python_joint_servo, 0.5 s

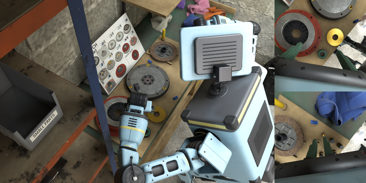R joints 138 82 -91 124 -98 98 -97, 438 -438 92, 20 -20 -96, -69 -72 0, 20. L joints 151 59 -92 126 113 -79 5, 422 190 172, 15 -30 -94, -89 -45 0, 110. Torso joints 304. Base. Camera 89 724 1237, 31 -48 -82, -84 -55 0
right.servo_j([2.401, 1.439, -1.582, 2.161, -1.705, 1.715, -1.690])
right.gripper.move(0.020)
left.servo_j([2.640, 1.037, -1.605, 2.201, 1.965, -1.385, 0.095])
left.gripper.move(0.110)
torso.move(0.304)
base.move(0.000, 0.000, 0.000)

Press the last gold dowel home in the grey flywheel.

right.servo_j([2.310, 1.488, -1.624, 2.178, -1.803, 1.615, -1.688])
